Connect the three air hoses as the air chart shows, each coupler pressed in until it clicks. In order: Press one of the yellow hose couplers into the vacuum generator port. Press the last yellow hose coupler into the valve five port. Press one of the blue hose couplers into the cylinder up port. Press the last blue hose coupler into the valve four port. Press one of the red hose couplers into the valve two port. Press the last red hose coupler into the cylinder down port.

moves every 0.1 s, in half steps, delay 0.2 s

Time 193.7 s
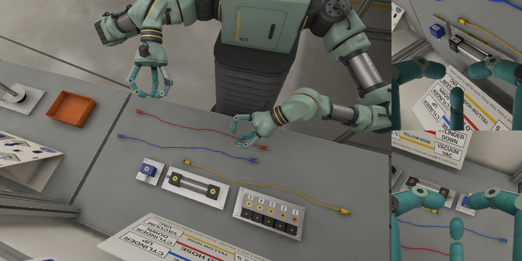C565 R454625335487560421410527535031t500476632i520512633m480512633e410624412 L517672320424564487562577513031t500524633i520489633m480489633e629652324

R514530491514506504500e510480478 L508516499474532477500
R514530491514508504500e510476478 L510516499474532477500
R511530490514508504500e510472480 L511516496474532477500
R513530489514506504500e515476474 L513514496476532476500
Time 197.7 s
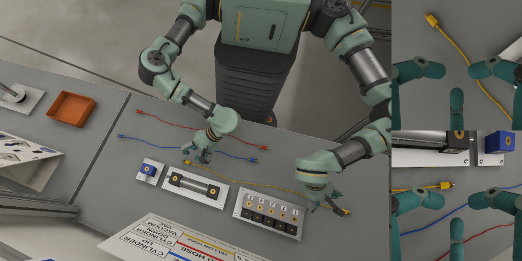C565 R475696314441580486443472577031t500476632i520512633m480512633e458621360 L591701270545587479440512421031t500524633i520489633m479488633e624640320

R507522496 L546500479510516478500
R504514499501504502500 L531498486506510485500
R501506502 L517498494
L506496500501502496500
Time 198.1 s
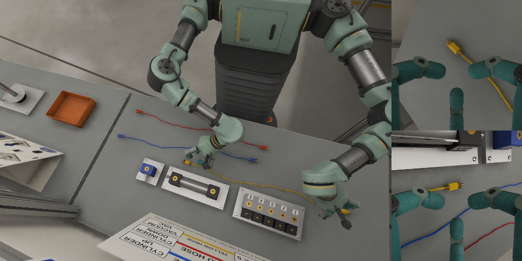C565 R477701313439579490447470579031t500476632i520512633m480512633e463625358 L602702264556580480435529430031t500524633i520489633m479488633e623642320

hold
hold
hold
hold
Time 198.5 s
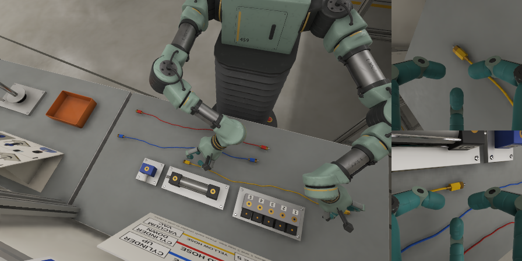C565 R477702313439579490448469580031t500476632i520512633m480512633e463625358 L604702264558579480434531431031t500524633i520489633m479488633e623642320

hold
L497494505
R497494505 L498492507
hold
L497494505
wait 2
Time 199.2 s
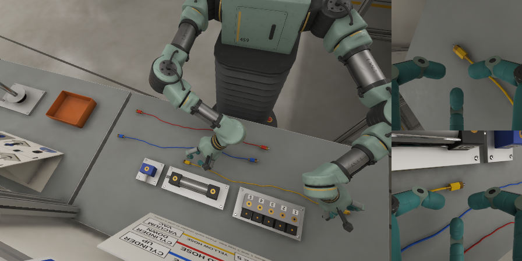C565 R477702313439579490448469580031t500476632i520512633m480512633e463625358 L604702264558579480435531431031t500524633i520489633m479488633e623642320

hold
R492508502 L501500504
R485520505 L505506503
R470540505502502499500e494524502 L511514501
R461554504 L515520499
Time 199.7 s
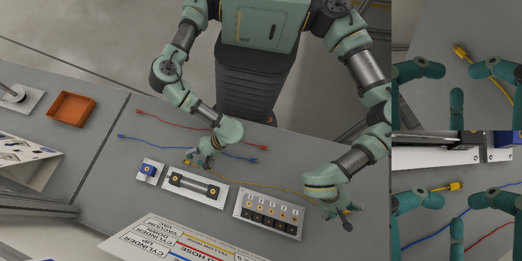C565 R477703313439579490448469580031t500476632i520512633m480512633e462626358 L603702264558579480435531431031t500524633i520489633m479488633e623642320

R455560504502504499500 L518526498500502500500
R457560503 L520530498
R463550504 L520532498
R472538503 L520530498
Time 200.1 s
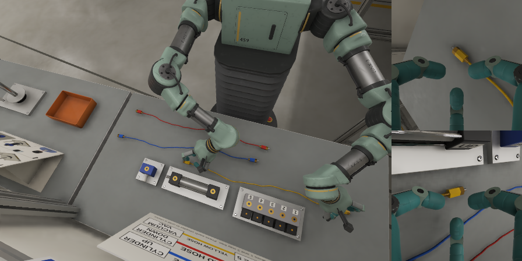C565 R470712313439579492449468580031t500476632i520512633m480512633e460632359 L606707263558579480434531431031t500524633i520489633m479488633e624645321

R483522506498504501500 L518530498
R493512511498510501500 L518528498
R501504516500516500500 L516526499
R505500522500520500500 L515520499
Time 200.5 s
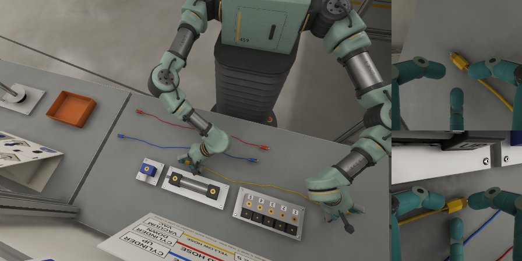C565 R466719313439579493450469581031t500476632i520512633m480512633e459636360 L610713262558579480434531432031t500524633i520489633m479488633e625649322

R507500523500522500500 L512514498498502501500
R507500521500520500500 L508512499
R502500512500516500500 L508510499
R499498503500512500500 L506508500
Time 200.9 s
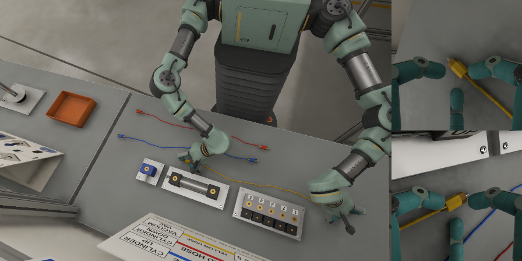C565 R467719316438579500460469586031t500476632i520512633m480512633e460637359 L613717261558579479434531432031t500524633i520489633m479488633e626651323

R495500497500508500500t500500501 L504506501
R496498493
R497498497500502500500 L499500503
hold
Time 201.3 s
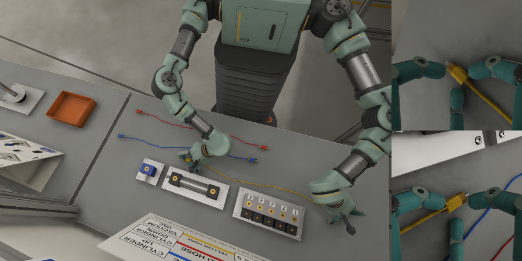C565 R467719317439579504467469589030t500477632i520512633m480512633e461637359 L614719261558579479433531432031t500524633i520489633m479488633e626652323

hold
R498500501502512499500t500504500i496498500m504498500 L501498504t500496500i496502500m504502500
R499502496502524499500t500505500i495497500m505497500 L501500504t500495500m504503500
R499504496500530500500t500505500 L501502504i495503500m504503500
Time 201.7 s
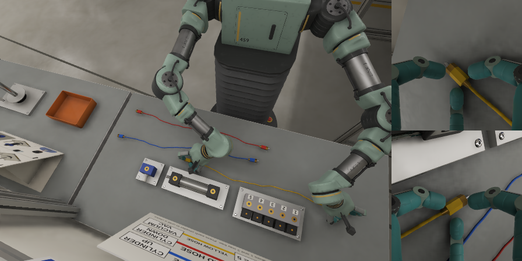C565 R467719316439579505468469590029t500477633i520511633m480511633e462637359 L614719261558579479433530432030t500523632i520489633m480488633e626652323

R497504499500526500500t500504500i495497500m505497500 L499502503t500496500i495503500m504503500
R497504503500518500500t500503501i495497500m505497500 L499502503i495503500m504502500
Rt500503501i495497500m505497500 Lt500497500i495503500m504502500
Rt500498500i495497499m500500499 Lt500497500i495503500m504503500
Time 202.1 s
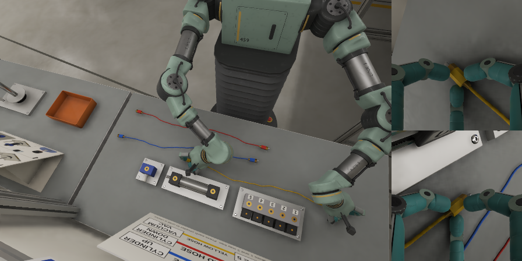C565 R467720315441579515482469594016t500484632i514508633m486508633e465639358 L614720261558579479433530432018t500517632i514492633m485491633e626652323

Ri495497500 Lt500496501i495503500m500501500
Rt500501499i499499499m502498498 Lt500501500i499501499m501501499
Rt500504499i496498497m506496497 Lt500499498i496502497m503502497
R499498503i496498497 L499498504t500498497i495503495m505504496
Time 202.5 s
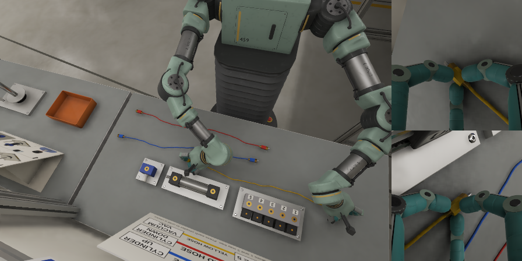C565 R467720316441579516484469594014t500483632i511506633m486508632e466640357 L614719261558579479433530432013t500515633i511494634m486492633e626652323

R499492503i495498497m506496497 L499492504m504503497
R497482505t500504498i496498498m506495496 L499480504i496502498
R497470505i499499500 L499468504i499500501
R497460505t500503498i501501501m505495496 L499458504i501499502
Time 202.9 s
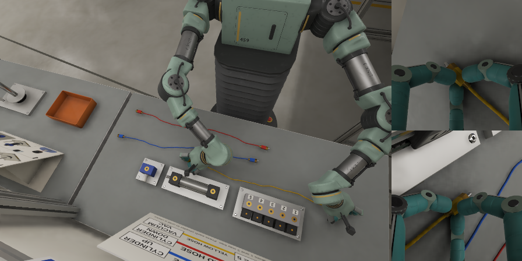C565 R467719315441579516484469594010t500485633i508504630m488508633e466639357 L614719261558579479433531432010t500516632i508496630m487492632e626652323

R499454503i502501502 L499454504
R499456503 L499454503
R499460503 L499460503m503504498
R499474504 L499472503
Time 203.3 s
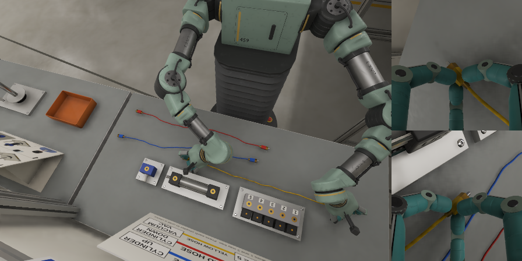C565 R467712316441579516484469594010t500485632i509505631m488508633e464634357 L614712261558579479433531432011t500515632i508495631m487492632e628648323

hold
hold
R499498503
hold
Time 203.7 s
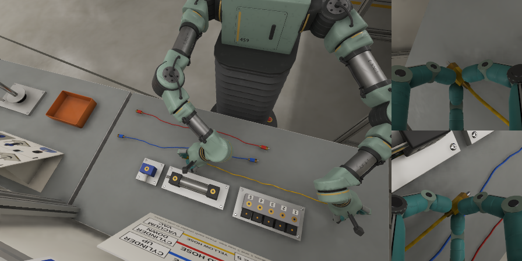C565 R467709316441579516484469594011t500485632i509505632m488508633e463631358 L614709261558579479433531432011t500516632i508495631m487492632e629647322

hold
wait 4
R495492504497500497500 L491488505501498504500
R490484503496502493500t500504497i499500500m506493494 L482482508501496510500t500496498m504505496
R480470504491506486500 L464468512502494518500m504506496
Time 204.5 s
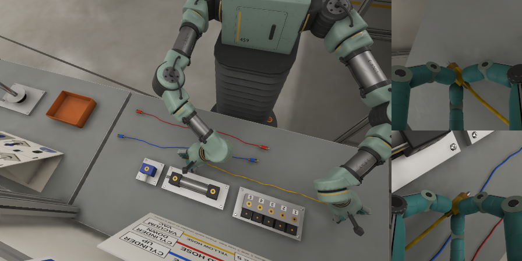C565 R467709316441579516484469594011t500485632i509505632m488508633e463631358 L614709261558579479433531432011t500516632i508495631m487492632e629647322

R472460505487508479500 L449458517502490525500
R464448505481512473500 L433446520502488533500t500496497
R459444505479512467500t500505497 L421442522504486537500
R456444506478514463500e406490560 L414442521503484541500
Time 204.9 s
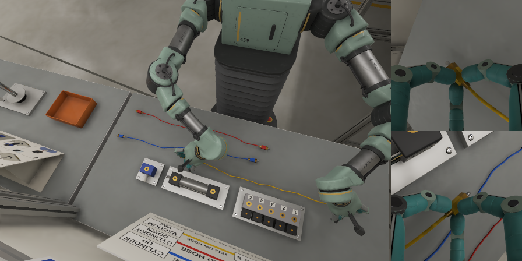C565 R464705316448585513485476596011t500484632i509505632m488508633e453627362 L608705262549585482433524430011t500516632i508495631m487492632e629643322

R455446504478514463500e410500565 L413446522503484543500
R454452502478514463500 L412452520503484543500
R454456500476514464500 L413456518503486543500
R453462498476514464500 L413462516505486542500
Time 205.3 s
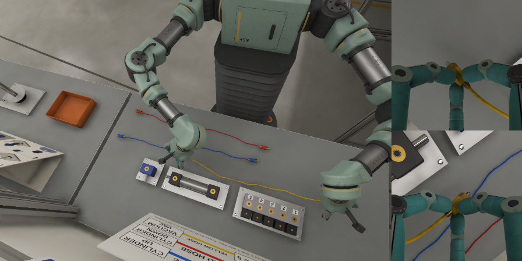C565 R457696316469595505489492599011t500485632i509505632m488508633e437625373 L592696266529595487436509424011t500516632i508495631m487492632e628637321

R453466498476514464500 L413466516506484544500
R454470496478514463500 L412470514504484545500
R452474495478514463500 L412474514503484543500
R451480493478514463500 L411480512503486543500
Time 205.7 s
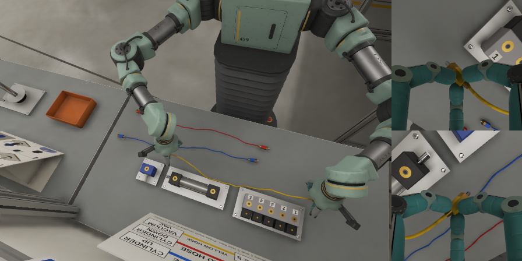C565 R450690315490599492497507600011t500485632i509505632m488508633e425628385 L576690268504600491443495418011t500516632i508495631m487492632e627636320

R453484492476514464500 L411484510503486543500
R453490490476514466500 L411490510503484543500
R453494490476514466500 L410496508503484543500
R452498488478514465500 L411500506503484543500
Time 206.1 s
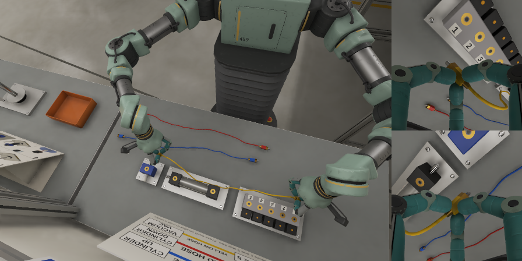C565 R442687312511597479509520598011t500485632i509505632m488508633e418633395 L560687270479598493453484413011t500516632i508495631m487492632e625640320

R451504486478514463500 L411504504503486543500
R451508484476514464500 L411508504503486543500
R451514484476514466500 L412514501503486543500
R457522485479514469500i500499500 L422522500502486537500t500495497i500501501m505506495
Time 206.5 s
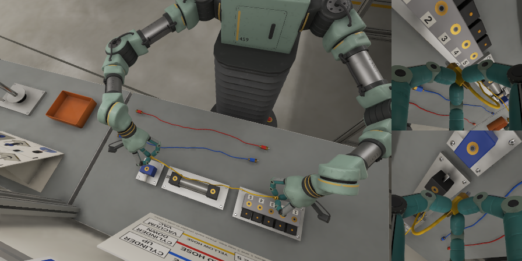C565 R434687309528589465522529593011t500485632i509505632m488508633e415640402 L543687270456589492467476409011t500516632i509495631m487492632e622647320

R463528485483512474500 L434530496502488531500m506507494
R476534485488508483500 L454534494501492523500t500494496i499502500m507507494
R485534486492504490500 L470534493501494515500t500496497i501500500m505506496
R495528491 L487528494
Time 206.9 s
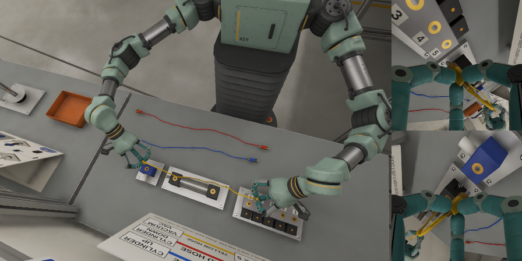C565 R426691306541578452535535587011t500485632i509505632m488508633e416647404 L529691270439578489479471406011t500516632i509495632m487492632e618656322

R500518494 L495520497
R502508499 L500510500
R503502501
hold
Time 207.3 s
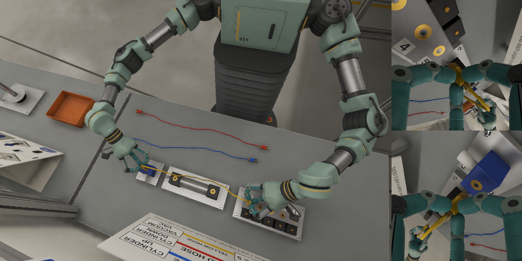C565 R425696304543576450537535586011t500485632i509505632m488508633e417650402 L526696268436576488482471406011t500516632i509495632m487492632e616659323

hold
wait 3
R504494501 L504498501
hold
hold
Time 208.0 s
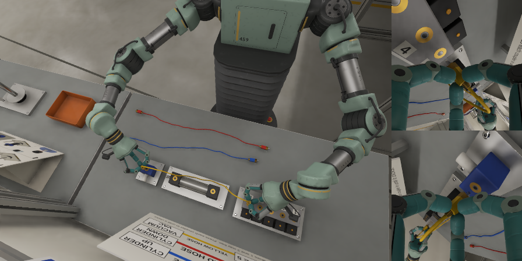C565 R425696304542576450537535586011t500485632i509505632m488508633e417650402 L526697268436576488483471406011t500516632i509495632m487492632e616660323

R505496503
hold
L503496503
R501498504
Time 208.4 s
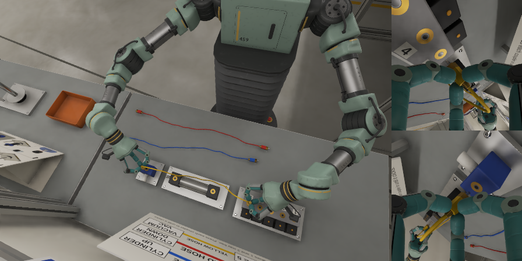C565 R425696303542576450537535586011t500485632i509505632m488508633e418650402 L526697268436576488482471406011t500516632i509495632m487492632e616660323

R503502503498500501500 L503500503
R504506505 L503506501501500502500
R504510507 L503512501
R502514508 L503514501
R504516507 L503514503
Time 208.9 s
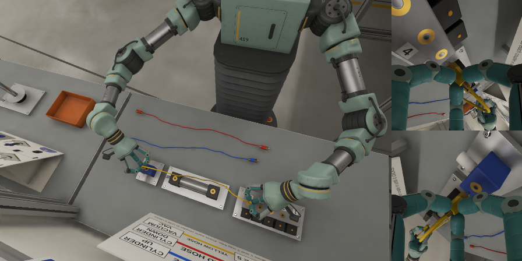C565 R425697304542576450537536586011t500485632i509505632m488508633e417651403 L526698268435576488483471406011t500516632i509495632m487492632e616660323

R504514505503502501500 L503514503499500498500
R503510503506502504500 L503510503501500489500
R501506504514502510500 L503506503502502480500
R501504504523502518500 L504504501505504469500t500498498i497501498m503504497
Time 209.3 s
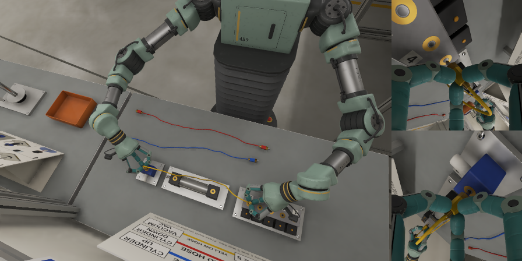C565 R425700304542576450538536586011t500484632i509505632m488508633e418652403 L526701268436576489483471406011t500516632i509495632m487492632e615661323

R501502504531502524500i496499497m506494495 L504502501507504462500t500498499i498501498m503503498
R501502504536504528500i496498497 L504500501507504456500t500497498i497501498m504503497
R499502504540504531500t500506497i496498497m507493494 L504500501505504452500t500496498
R499502504540504531500 L504498501505504452500t500495498i498501499m505504497
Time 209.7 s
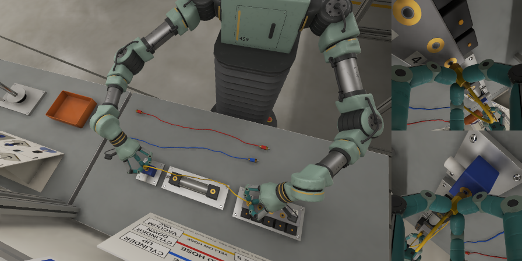C565 R425700305533585460535528589010t500484632i507504631m488508633e419646397 L527701268450586492476477406011t500517632i508496630m487493632e608655320

R499502504537504530500 L504498501506504454500i498501499m506505496
R499502504531504526500i501501501 L503498501504504461500t500495497i498501498
R498504507526504521500 L503500503503502470500t500495497m507506495
R498506507517502513500i499500499 L503502503502502480500
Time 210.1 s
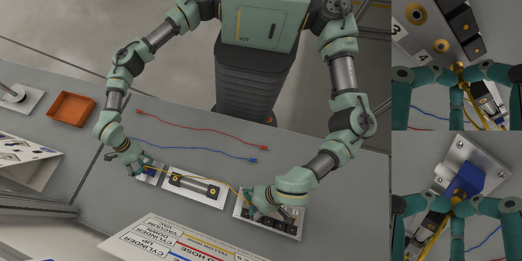C565 R425701305516596479534514593008t500484632i505503629m487508633e425639387 L528701268475597496469488406010t500516632i506497629m487492632e595646317

hold
R502506506505500503500
Ri500500501m508492494
hold
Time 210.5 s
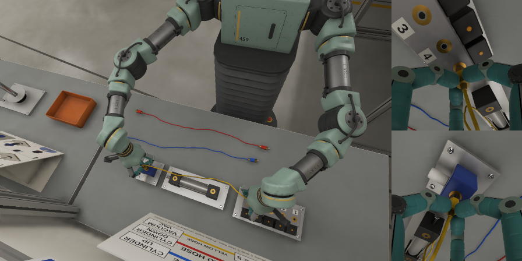C565 R424701306509599488534509594008t500484632i505503629m487509633e427637383 L529701268486599498467493406009t500516632i505497628m487492632e590644317

hold
Ri499499498
Rt500509495i496498497m511489491 Lt500492496i496502498m509509493
Rt500511493i493496494m514488487 Lt500490494i494504495m512510490
R503508503 L503504501i493504495
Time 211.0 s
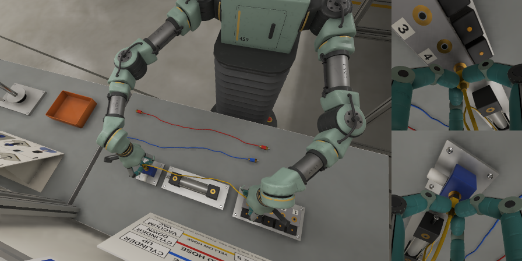C565 R424701306509599488534508594008t500484632i505503629m487509633e427637383 L529701268486599498467493406009t500516632i505497628m487491632e590644317

L501506502
L501508504i494504495
R502510506 L503510503
L503512503
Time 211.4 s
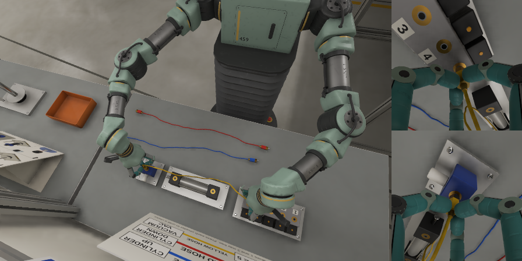C565 R424701306509599488534508594008t500485632i505503629m487508633e428637383 L528702268486599498467493406008t500516632i504497628m486492632e589644317

hold
hold
hold
R501508504t500505497i497498498m508493494 Lt500495497i497502498m507505495
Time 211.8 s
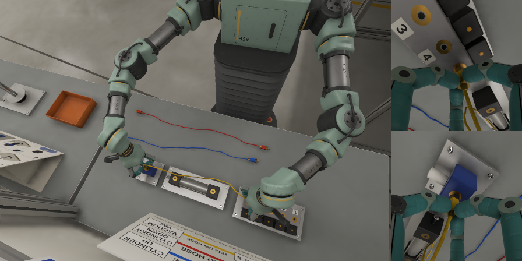C565 R424701306509599488534508594008t500485632i505503629m487508633e428637383 L528702268486599497467493406008t500516632i504497628m486492632e589645317

Rt500499500i499500500m501500500 L503506503t500501500i499500500m501500500
R501506504t500498500i501501500m499501500 L503504503t500502500i501499500m499499500
R501504504t500497500i503502500m498502500 L503502501t500503500i503498500m498499500
R503500503t500496500i504502500m496502500 L501494502t500503500i504498500m497499500
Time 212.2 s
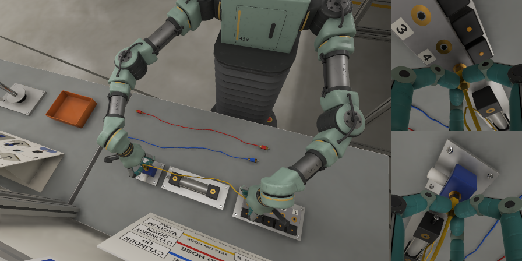C565 R424701306509599488534508594009t500484631i505503629m487509633e428637383 L529702268486599497467493406009t500517632i503498628m486491632e589645317

R506494500m497501500 L497490503m497499500
R508492499t500500501i505503501 L495488504t500499500
R511494496i507504502m500499500 L492492502t500499501i507496503m499500500
R511498494i507504503m500499500 L492492501i508496504
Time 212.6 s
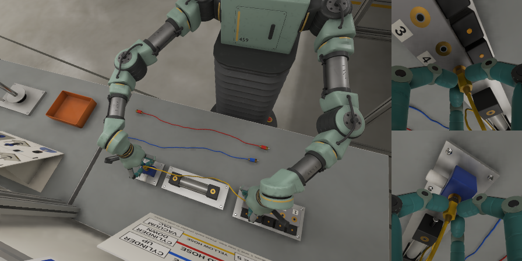C565 R424702306509599489534507594016t500480631i508505629m484511633e428637383 L528702268486599498467493406015t500520632i507496628m484490633e589645317

R511500494t500505500i499499503m503497500 L491494499t500496501i501500505m504502500
R509500495t500506500i498498502m504497500 L494494500t500494500i499501503m504502500
R508500498m504497500 L496496501m504502500
Rt500504500i496497500m505497500 Lt500495500i496503500m504503500
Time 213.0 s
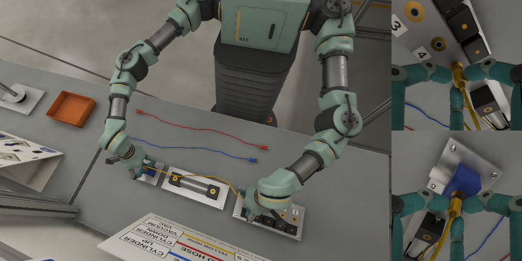C565 R425702304509599489534507594017t500483632i513508632m485509633e429637381 L526702267486599498467493406017t500517633i512493632m484491633e587644317

R505500503t500499500i499499500m501500500 L501500504t500500499i499501499m501501499
R503502503t500506496i490494493m509495493 L503502503t500494495i490506492m509506492
R501506504t500513490i482490484m517490484 L503506503t500488490i482510484m517510485
R501508504t500517486i477487477m522487478 L503508503i483509485
